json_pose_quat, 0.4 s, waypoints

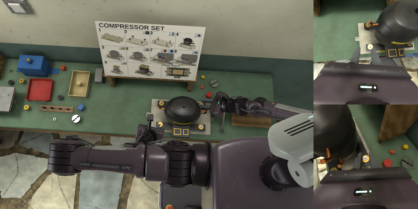R 434 73 61, 25 70 -66, 94 -33 0, 21. L 292 305 130, 56 -10 -82, -17 -98 0, 32. Base. Camera -15 275 1339, 32 2 -95, 5 -100 0
{"right": {"position": [0.434, 0.073, 0.061], "rotation": [0.235, -0.744, -0.527, -0.336], "gripper": 0.021}, "left": {"position": [0.292, 0.305, 0.130], "rotation": [0.028, 0.950, -0.082, 0.298], "gripper": 0.032}, "base": [0.000, 0.000, 0.000]}

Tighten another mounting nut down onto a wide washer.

{"right": {"position": [0.432, 0.073, 0.060], "rotation": [0.248, -0.723, -0.556, -0.326]}}
